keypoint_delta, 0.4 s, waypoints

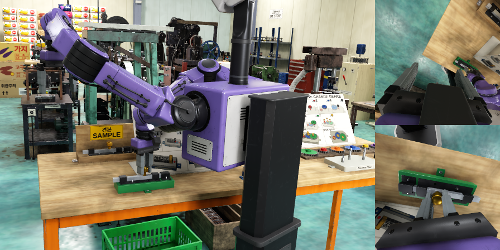R -136 490 1335, 0 100 0, -73 0 -69, 25. L -415 192 1248, 0 100 0, 73 0 68, 94. Base. Camera 559, 1 23 97, 100 -5 0

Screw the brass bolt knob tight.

R502500500488500466513500532 L501499500500501500500501500 B500500500
